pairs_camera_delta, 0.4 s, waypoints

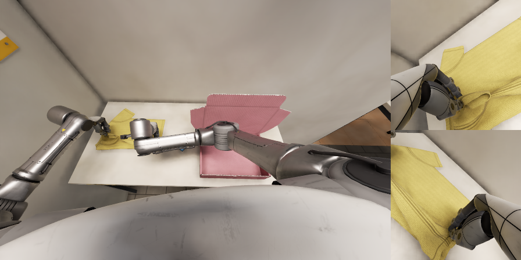R -241 48 741, 2 65 76, -12 -76 64, 0, tips 19 51 131, 25 59 135, 6 59 134, -11 55 131. L -511 22 742, 1 73 68, 4 68 -73, 0, tips 18 -49 132, 26 -62 135, 6 -59 135, -12 -55 131. Base. Camera 723, 0 -51 -86

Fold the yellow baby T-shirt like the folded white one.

R: position x=+0 y=-6 z=+20 rotation rx=+1.2 ry=+0.9 rz=+1.6 thumb thumb_x=+2 thumb_y=+21 thumb_z=-11 index index_x=-3 index_y=-16 index_z=-7 middle middle_x=+0 middle_y=-7 middle_z=-3 ring ring_x=+0 ring_y=+1 ring_z=+0 | L: position x=+0 y=-6 z=+28 rotation rx=-1.8 ry=+0.6 rz=+0.7 thumb thumb_x=+2 thumb_y=-21 thumb_z=-11 index index_x=-3 index_y=+16 index_z=-7 middle middle_x=+0 middle_y=+8 middle_z=-4 ring ring_x=+0 ring_y=+0 ring_z=+0 | base forward=+0 left=+0 turn_left=+0.0
